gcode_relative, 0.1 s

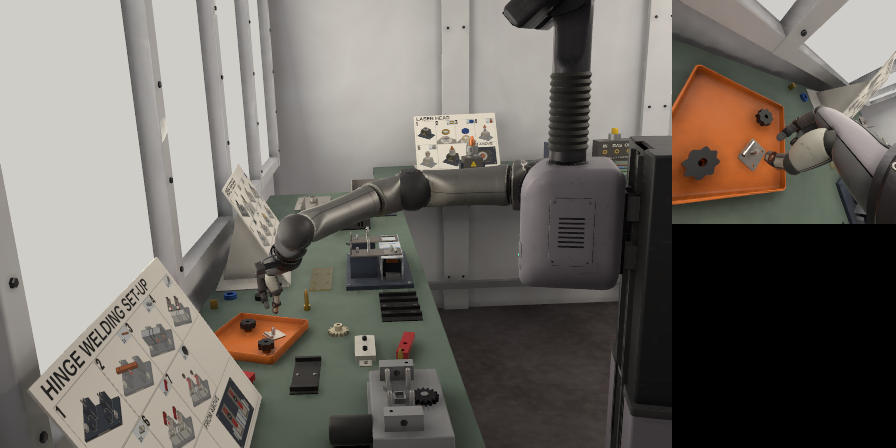R 620 22 922, 0 0 -100, 80 -60 0, 11, tips 13 23 104, 13 56 106, 5 37 62, -8 34 55. Base. Camera 131 1129 1403, 28 -93 -25, -96 -28 -5

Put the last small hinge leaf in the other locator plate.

G91 G1 X-0.2 Y-0.3 Z-3.0 A0.0 B0.0 C0.0 S10.9
